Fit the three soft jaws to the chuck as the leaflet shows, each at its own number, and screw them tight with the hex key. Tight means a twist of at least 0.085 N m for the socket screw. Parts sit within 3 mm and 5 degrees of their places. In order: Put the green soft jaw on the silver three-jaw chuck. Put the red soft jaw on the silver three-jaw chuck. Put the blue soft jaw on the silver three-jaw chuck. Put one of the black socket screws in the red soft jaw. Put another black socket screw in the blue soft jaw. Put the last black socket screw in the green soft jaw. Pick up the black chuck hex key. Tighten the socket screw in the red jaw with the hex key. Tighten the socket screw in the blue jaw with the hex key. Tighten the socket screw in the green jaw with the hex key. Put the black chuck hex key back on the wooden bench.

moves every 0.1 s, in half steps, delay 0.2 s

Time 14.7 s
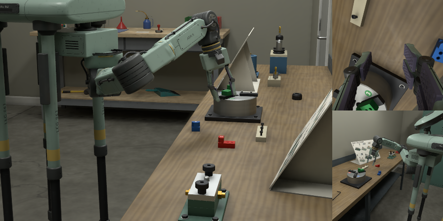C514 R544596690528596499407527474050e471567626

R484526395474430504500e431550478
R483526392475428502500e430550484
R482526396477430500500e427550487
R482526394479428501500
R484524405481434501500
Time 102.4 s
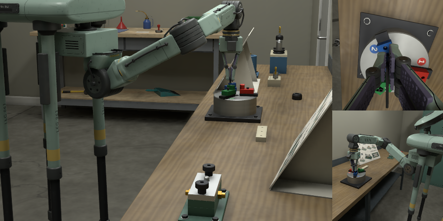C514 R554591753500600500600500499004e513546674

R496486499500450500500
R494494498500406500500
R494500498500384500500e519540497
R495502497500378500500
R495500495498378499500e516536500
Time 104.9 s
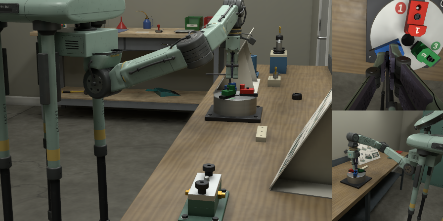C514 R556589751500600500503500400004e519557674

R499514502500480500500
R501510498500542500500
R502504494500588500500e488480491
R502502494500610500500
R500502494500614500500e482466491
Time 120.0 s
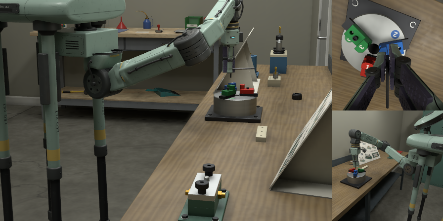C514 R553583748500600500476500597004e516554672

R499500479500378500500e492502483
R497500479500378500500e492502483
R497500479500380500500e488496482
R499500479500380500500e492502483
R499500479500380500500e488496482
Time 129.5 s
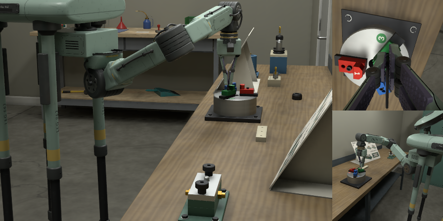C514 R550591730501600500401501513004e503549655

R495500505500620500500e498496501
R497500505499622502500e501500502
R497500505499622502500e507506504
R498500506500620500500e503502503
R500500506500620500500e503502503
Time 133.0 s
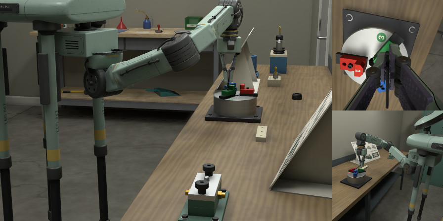C514 R551589730500600500401500490004e507557656

R505500505500378500500e505504505
R505500505500378500500e503498505
R502502507500380500500e505502505
R500500506501378498500e501498502
R500500506500378500500e507510504
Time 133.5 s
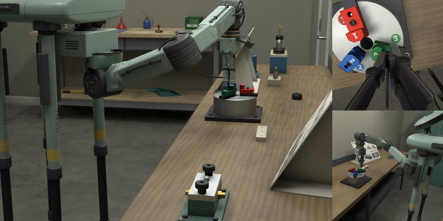C514 R552589731500600500465500406004e508557657

R498500506500386500500e503498505
R499508504500428500500e496494499
R499514502500478500500e495494497
R501512498500540500500e491488496
R502504494500586500500
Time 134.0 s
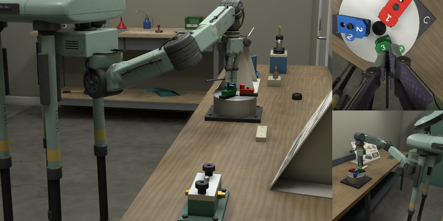C514 R552590732500600500548500412004e509556658

R500500494500608500500
R500500494500612500500
R498500493500612500500e478464498
R498500493500614500500e486482496
R495500495499612502500e495496497
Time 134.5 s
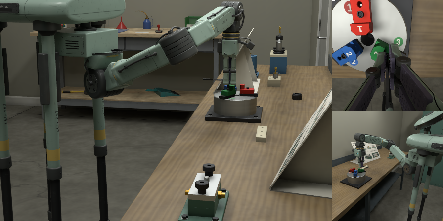C514 R552591731500600500469500405004e505552657

R495500495499614502500e501504498
R495500497499616502500
R494500498498612499500e497498497
R494500500498612499500e501506496
R494500500500614500500e499502498
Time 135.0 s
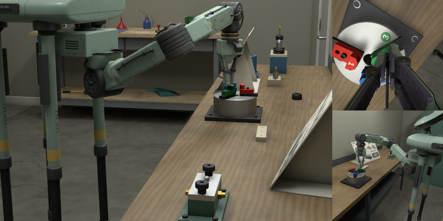C514 R551591730500600500403500478004e503549656

R493500502502614501500e498498499
R493500502500614500500e496494499
R495500505499614502500e504502501
R497500505499614502500e503502503
R498500506500612500500e503504503
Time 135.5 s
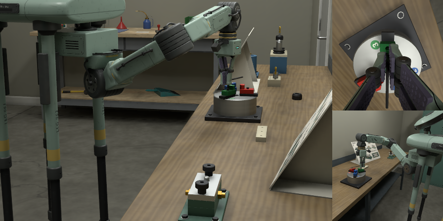C514 R549591730501600500431501572004e502548655

R498500506500614500500e504506501
R500500506500614500500e503500503
R500500506500612500500e506506502
R503500505500614500500
R503500505500614500500e503500503
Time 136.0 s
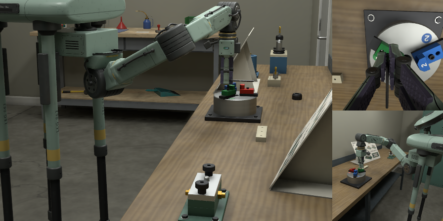C514 R549591732500600500526501597004e503549656

R505500503500614500500e503500503
R505500503500616500500e499494504
R506500502500614500500e499498502
R506500502498604499500
R504500501500566500500
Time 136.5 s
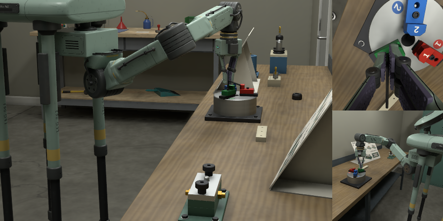C514 R550591733499600500597501526004e504548658

hold
R500500500501504498500
hold
hold
R500492500
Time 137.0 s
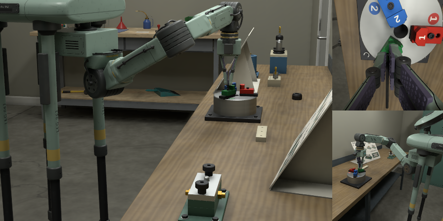C514 R551591733500600500599500486004e503546658

R500484500500492500500
R498484499500452500500
R494496498500406500500
R492502498500384500500
R492502498498378499500e523546498
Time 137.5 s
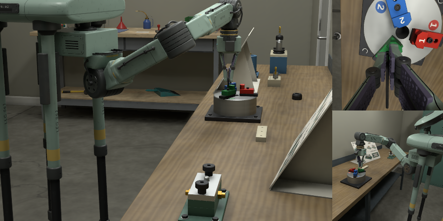C514 R550589733500600501600500509004e504547658

R495500497498380499500e513526499
R497500495500380500500e502508499
R498500493499378502500e495496497
R498500493500376500500e497502495
R500500494500380500500e495498495
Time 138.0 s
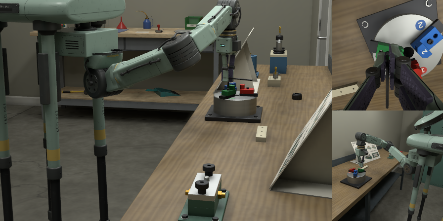C514 R549589732500600500536500593004e508556657

R502500492500380500500e501508496
R504500493500380500500e499500498
R505500495500380500500e499500498
R505500497500380500500e496496499
R505500497501380498500e496496499
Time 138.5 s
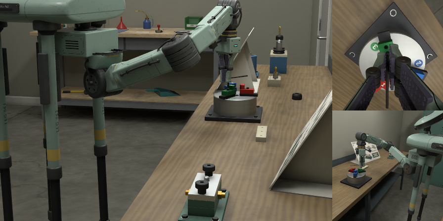C514 R550589730500600500426500567004e507557656

R507500498501380498500e500500500
R508500500500376500500e503500503
R508502502500378500500e507504506
R505500503500380500500e503502503
R505500505501378498500e505502505
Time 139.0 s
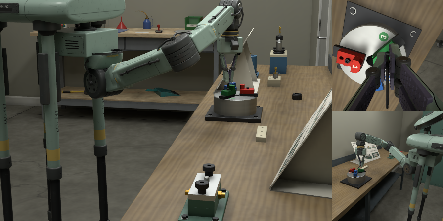C514 R551589730500600500403500475004e507557656

R505500505500378500500e499492504
R503500505500376500500e505502505
R502500507500378500500e501496504
R500502508500378500500e505506503
R498502506500386500500e505506503
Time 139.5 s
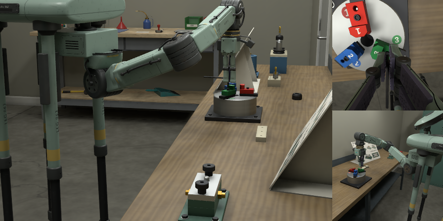C514 R552589731500600500479500402004e508557657

R499508504500430500500e499500498
R500512500500480500500e493490496
R501510498500544500500e485476494
R502504494500594500500e483476493
R500500492500616500500
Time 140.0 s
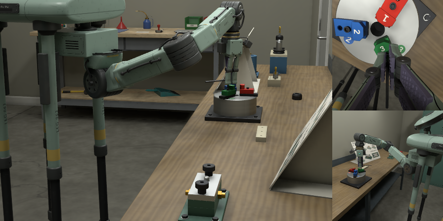C514 R552591732500600500538500408004e509556658

R498500493500622500500e478468496
R498500493500622500500e483476495
R495500495500620500500
R495500495499622502500e497500497
R495500497499620502500e501502498
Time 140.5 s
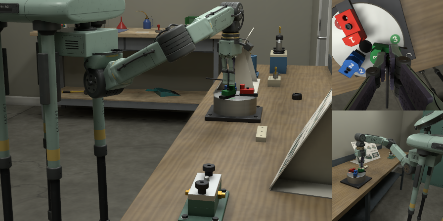C514 R552591731501600501438501421004e504550656

R494500498499622502500e501502498
R492500500500620500500e499502498
R494500500500622500500e496498499
R493500502499622502500e500502500
R495500503499624502500e499494502
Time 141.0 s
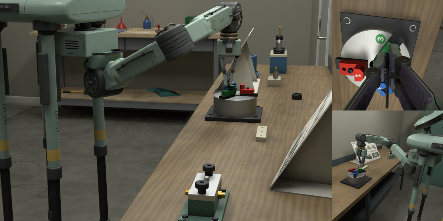C514 R550591730501600500402501519004e503549655

R495500505500622500500e500498500
R497500505500620500500e504508499
R498500506500622500500e503502503
R498500506500622500500e505500505
R500500506500624500500e507506504
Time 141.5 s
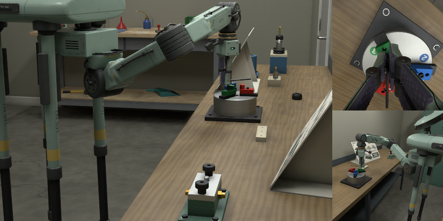C514 R549591731500600500473500596004e503549656

R502500507500622500500e503500505
R503500505500622500500e505502505
R505500505500624500500e501496504
R505500503500620500500e497490503
R506500502500622500500e501498502
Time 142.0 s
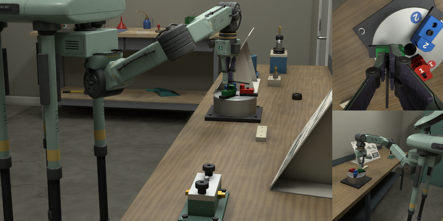C514 R549591733500600500574500567004e504549657

R506498502500614500500
R504492499500572500500
R500484500500522500500
R498486499498456499500
R496494499498406499500
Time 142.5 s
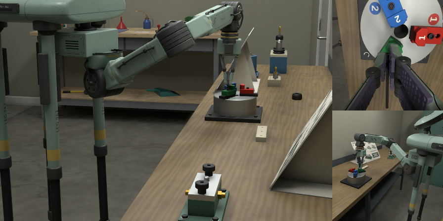C514 R551590733499600501599501486004e503547658

R494500498500384500500e518538494
R492502498500378500500e514530495
R493500496500378500500e515534498
R495500495500376500500e513530497
R498502493500378500500e499506496
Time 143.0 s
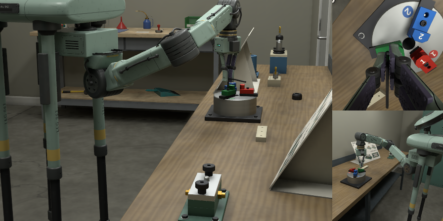C514 R549589733500600500566500575004e508555657

R500500494500380500500e499500498
R500500494500380500500e497500497
R502500494500378500500e501506498
R502502494500382500500e497496497
R503500495500376500500e499498498
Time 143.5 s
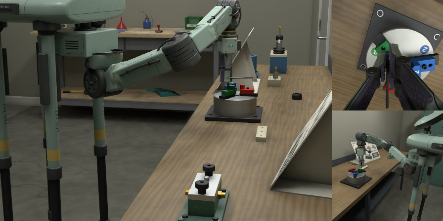C514 R549589731500600500463500593004e507557656

R505500495500378500500e498496499
R507500498500380500500e502504501
R507500498501378498500e501500502
R508500500501380498500e499496502
R508500502500380500500e501500502
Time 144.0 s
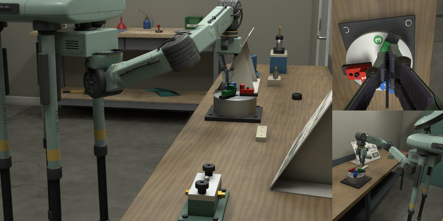C514 R550589730500600500402500518004e507557656

R505500503500378500500e503498505
R505500503500378500500e503502503
R505500505500378500500e503498505
R502500507500380500500e505502505
R502500507500378500500e503500505
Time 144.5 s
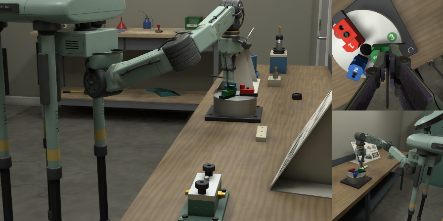C514 R552589731500600500439500421004e508557657

R500500506500378500500e505504503
R498502506500388500500e510516503
R499508504500428500500e506510502
R499514502e499502498
R500510500500496500500e495494497
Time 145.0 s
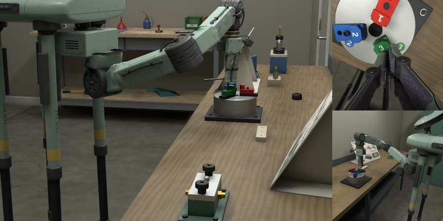C514 R552590732500600500538500408004e510558658

hold
hold
R501500496500548500500
R502500494500594500500e481468495
R500500494500616500500
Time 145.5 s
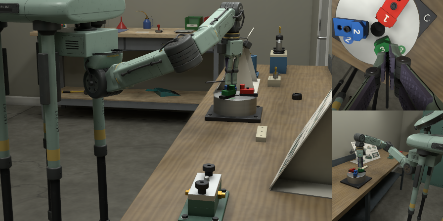C514 R552591732500600500540500409004e509558658

R500500494500616500500e474456497
R498500493500618500500e483476495
R496500493500618500500
R495500495499618502500e495498497
R495500497499618502500e496494499
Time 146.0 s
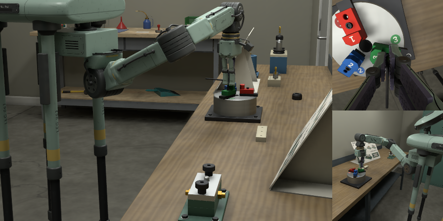C514 R552591731501600501441501419004e504550656

R494500498498618501500e501504498
R494500498498616499500e499500498
R494500500500618500500e499502498
R493500502500616500500e501502498
R493500502500618500500e498498499
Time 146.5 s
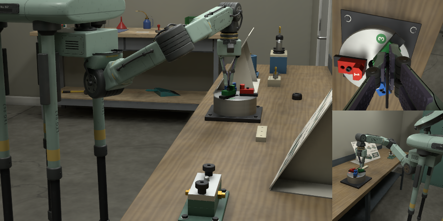C514 R550591730500600500401500512004e503549656

R495500505500616500500e502502501
R497500505502618501500e499498502
R497500505501616502500e503500503
R498500506500618500500e503502503
R500500506500616500500e503498505
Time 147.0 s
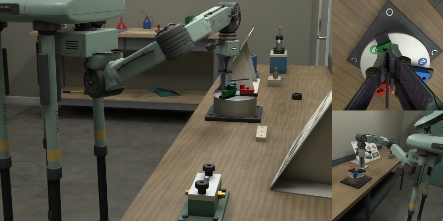C514 R549592731500600500463500593004e503549656

R500500506500618500500e505502503
R502500507500610500500e503500503
R501500504500572500500
hold
R500500500502506501500
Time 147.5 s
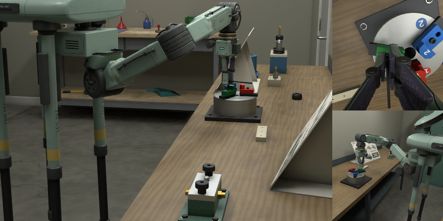C514 R549592733500600499559501581004e504549657

hold
R500500500500500500500
R500500500500486500500
R500494500500472500500
R502470509501468498500
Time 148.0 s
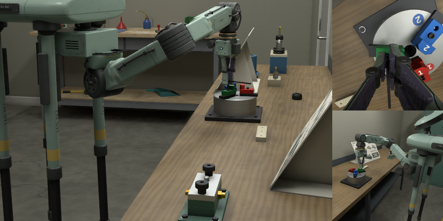C514 R549592733500600500561501579004e504548657

R507446522499466496500
R513452547494446492500e524482550
R520474567490426489500e537490564
R523486578488412491500e545498574
R525490579487410493500e544504578
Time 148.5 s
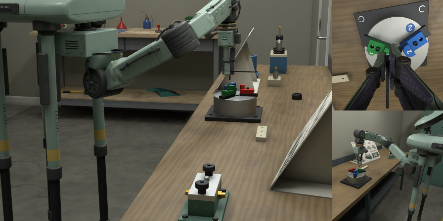C514 R551583739504600498527501596004e507548662

R523494576485412494500e537504578
R523498576484412498500e534504581
R523504578482412499500e531506587
R523514578479412501500e527510588
R521530578476412504500e524516589
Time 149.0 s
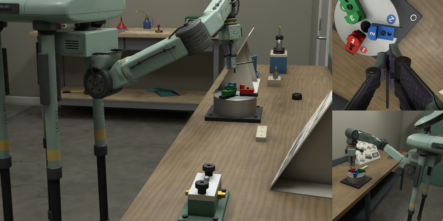C514 R557581760512599491449514585004e518548683

R521546576476414506500e523522587
R520566572475418508500e521530584
R520580565475426510500e517536579
R519586561474432512500e512540580
R516584556474438512500e507540574
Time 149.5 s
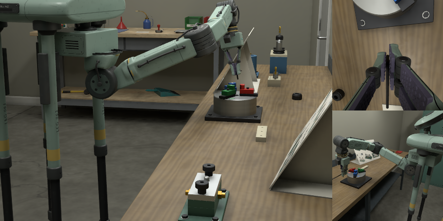C514 R563593780516597480405521521004e524553706

R510554534484462506500
R503520511496486501500
hold
hold
hold
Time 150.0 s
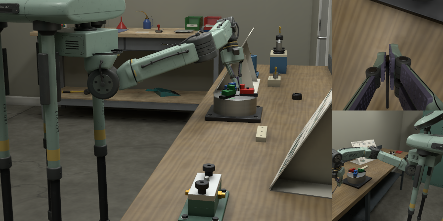C514 R566606789519594472402514484004e526561721

hold
R500522500
R500544500
R500552500
R500542500500498500500
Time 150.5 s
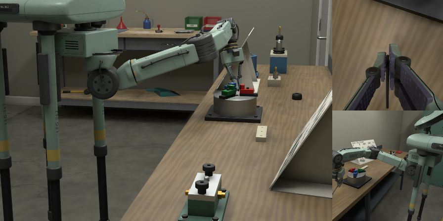C514 R566609789518594472402514484004e526561721

R500528500e501502496
R500518500e498490499
hold
hold
hold
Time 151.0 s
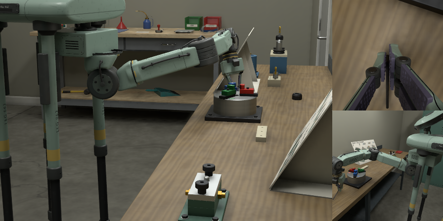C514 R566618789519594472402514483004e527565720

R500500500500500500540
R500500500500500500540
R500500500500500500540
R500500500500500500540
R500500500500500500540
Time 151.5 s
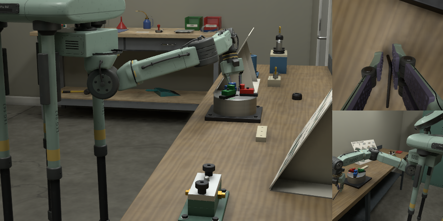C514 R566618789519594472402514483018e527564720

R500500500500500500533
hold
hold
hold
hold
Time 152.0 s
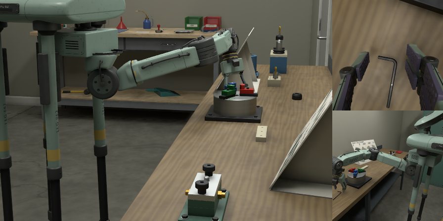C514 R566618789519594472402514483062e527564720

R500482500
R500452500
R492428498506500500500
R484422492518498496500e491460454
R477422484527496493500e491460423
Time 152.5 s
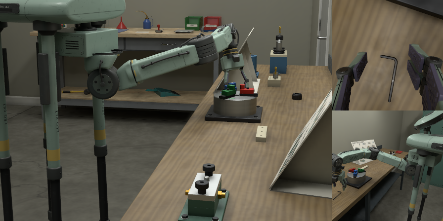C514 R566611789519594472403514483064e527563720

R470428482533496492500e491470409
R475446485528498495500
R487474493
hold
hold
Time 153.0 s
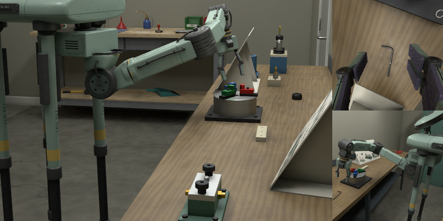C514 R560594785525597495404524485064e525554703

hold
hold
hold
hold
hold
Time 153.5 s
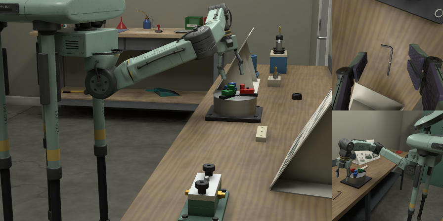C514 R559594785524597495404523485064e525554703

hold
hold
hold
hold
hold
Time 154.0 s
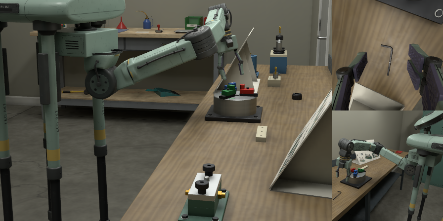C514 R560594785524597495404523485064e525554703

done
